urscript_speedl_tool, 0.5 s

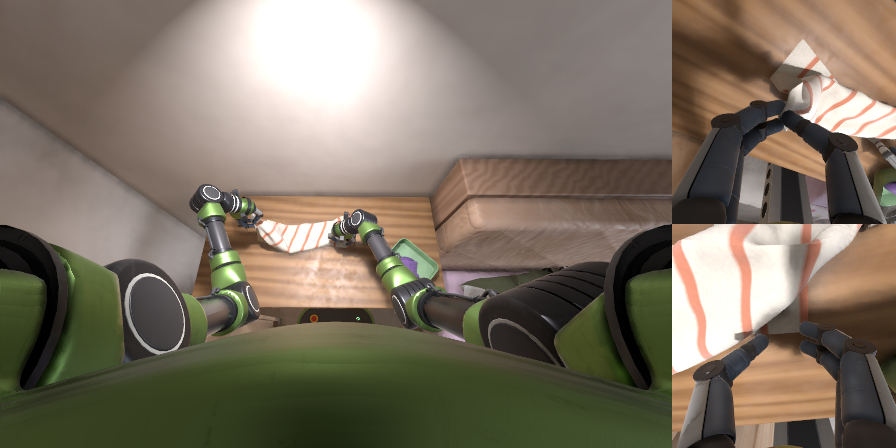R 27 988 357, -1 100 0, 99 1 -10, 34, tips 0 -26 146, 12 25 147, -12 25 147. L -328 855 387, 0 100 0, 92 0 38, 0, tips 0 6 142, 12 -7 144, -12 -7 144. Base. Head 0 66. Camera 1821, 0 91 41, 100 0 0

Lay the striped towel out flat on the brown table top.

speedl(in_tool([0.001, 0.005, 0.044, -0.01, 0.00, 0.02]), a=5) # right
rq_move(189) # right
set_thumb([0.000, 0.000, 0.000]) # right
set_index([0.000, 0.000, 0.000]) # right
set_middle([0.000, 0.000, 0.000]) # right
speedl(in_tool([0.000, 0.000, 0.000, 0.00, 0.00, 0.00]), a=5) # left
rq_move(255) # left
set_thumb([0.000, 0.000, 0.000]) # left
set_index([0.000, 0.000, 0.000]) # left
set_middle([0.000, 0.000, 0.000]) # left
set_base([0.000, 0.000, 0.000])
set_head([0.00, 0.00])
